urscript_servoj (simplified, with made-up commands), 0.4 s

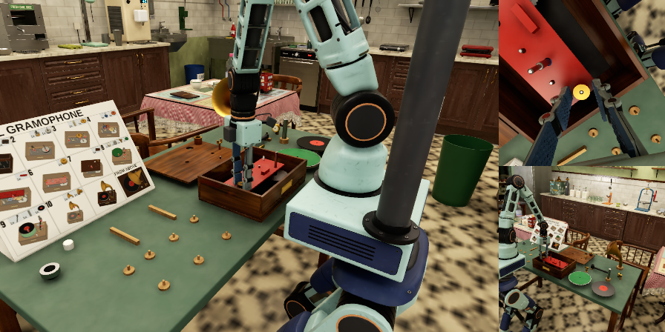R joints -25 23 -38 139 32 27 74, 334 -55 91, -1 0 -100, -91 41 1, 36. Torso joints 355. Base. Camera -115 661 530, 46 -78 -42, -85 -52 3
servoj([-0.4368, 0.4007, -0.6677, 2.4255, 0.5528, 0.4675, 1.2935])
rq_move(188)
set_torso([0.355])
set_base([0.000, 0.000, 0.0000])

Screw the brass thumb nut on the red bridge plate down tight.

servoj([-0.3155, 0.3676, -0.5373, 2.4294, 0.4470, 0.4369, 0.8973])
set_base([0.000, 0.000, 0.0001])
